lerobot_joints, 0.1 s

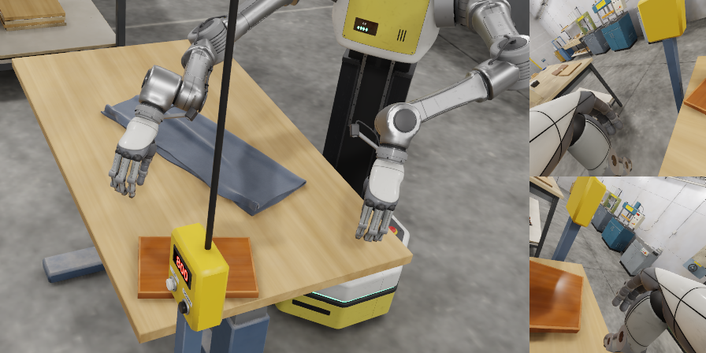R joints 55 38 -32 57 38 -52 23, 892 -394 140, 19 0 -98, 98 -4 19, 45, tips 14 21 134, 25 81 135, 6 81 135, -11 82 131. L joints 89 38 -97 76 63 -54 85, 840 116 178, 0 -8 -100, -98 -19 1, 45, tips 14 -20 134, 25 -81 135, 6 -81 136, -11 -82 131. Torso joints 727. Camera 2057 150 1143, -79 -17 -59, -30 95 13
{"right_j1.pos": 55.0, "right_j2.pos": 38.2, "right_j3.pos": -32.0, "right_j4.pos": 57.1, "right_j5.pos": 38.3, "right_j6.pos": -51.7, "right_j7.pos": 23.3, "right_grip.pos": 43, "right_thumb_x.pos": 13.6, "right_thumb_y.pos": 20.6, "right_thumb_z.pos": 134.4, "right_index_x.pos": 24.6, "right_index_y.pos": 81.2, "right_index_z.pos": 135.3, "right_middle_x.pos": 6.2, "right_middle_y.pos": 81.4, "right_middle_z.pos": 135.3, "right_ring_x.pos": -11.2, "right_ring_y.pos": 81.9, "right_ring_z.pos": 131.1, "left_j1.pos": 89.4, "left_j2.pos": 38.0, "left_j3.pos": -96.8, "left_j4.pos": 76.1, "left_j5.pos": 62.9, "left_j6.pos": -53.9, "left_j7.pos": 84.6, "left_grip.pos": 44, "left_thumb_x.pos": 13.6, "left_thumb_y.pos": -20.1, "left_thumb_z.pos": 134.3, "left_index_x.pos": 24.9, "left_index_y.pos": -81.4, "left_index_z.pos": 135.3, "left_middle_x.pos": 6.5, "left_middle_y.pos": -81.5, "left_middle_z.pos": 135.5, "left_ring_x.pos": -11.4, "left_ring_y.pos": -81.8, "left_ring_z.pos": 131.3, "t1.pos": 727.1}

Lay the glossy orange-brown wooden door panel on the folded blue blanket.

{"right_j1.pos": 59.0, "right_j2.pos": 35.2, "right_j3.pos": -33.3, "right_j4.pos": 49.3, "right_j5.pos": 39.3, "right_j6.pos": -48.3, "right_j7.pos": 20.6, "right_grip.pos": 43, "right_thumb_x.pos": 14.0, "right_thumb_y.pos": 20.3, "right_thumb_z.pos": 134.4, "right_index_x.pos": 24.6, "right_index_y.pos": 81.2, "right_index_z.pos": 135.3, "right_middle_x.pos": 6.2, "right_middle_y.pos": 81.4, "right_middle_z.pos": 135.2, "right_ring_x.pos": -11.2, "right_ring_y.pos": 81.9, "right_ring_z.pos": 131.1, "left_j1.pos": 89.3, "left_j2.pos": 38.3, "left_j3.pos": -96.5, "left_j4.pos": 74.3, "left_j5.pos": 63.4, "left_j6.pos": -54.0, "left_j7.pos": 83.9, "left_grip.pos": 44, "left_thumb_x.pos": 13.8, "left_thumb_y.pos": -19.9, "left_thumb_z.pos": 134.3, "left_index_x.pos": 24.9, "left_index_y.pos": -81.4, "left_index_z.pos": 135.3, "left_middle_x.pos": 6.5, "left_middle_y.pos": -81.6, "left_middle_z.pos": 135.5, "left_ring_x.pos": -11.7, "left_ring_y.pos": -81.5, "left_ring_z.pos": 131.3, "t1.pos": 727.1}
